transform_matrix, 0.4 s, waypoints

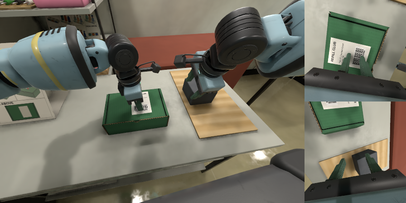R 483 -223 152, 40 -2 -91, 91 -5 40, 60. L 501 -31 89, 3 -14 -99, -100 5 -3, 28. Base. Head -13 48. Camera 217 -17 418, 65 -15 -75, -22 -98 0
right matrix: 0.053 0.913 0.404 0.483 0.999 -0.048 -0.023 -0.223 -0.002 0.405 -0.915 0.152; gripper: 0.060
left matrix: -0.055 -0.998 0.027 0.501 -0.989 0.051 -0.138 -0.031 0.136 -0.034 -0.990 0.089; gripper: 0.028
base: 0.000 0.000 0.000
head: -0.221 0.842

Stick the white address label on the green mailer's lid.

right matrix: 0.053 0.913 0.403 0.484 0.999 -0.048 -0.024 -0.223 -0.002 0.404 -0.915 0.151
left matrix: -0.054 -0.998 0.018 0.501 -0.989 0.051 -0.136 -0.028 0.135 -0.026 -0.991 0.099; gripper: 0.032
